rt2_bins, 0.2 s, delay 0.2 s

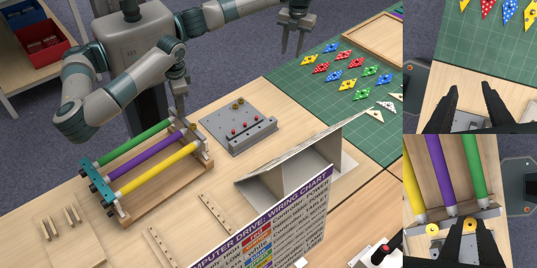R 428 -9 1040, 0 0 -100, -97 23 0, 23. L 397 499 1059, 0 0 -100, 87 50 0, 45. Base. Camera 1224 -318 1902, -58 28 -76, 49 87 -6

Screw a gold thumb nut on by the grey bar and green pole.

0 129 128 126 128 128 128 254 128 128 128 128 128 128 165 128 128 128
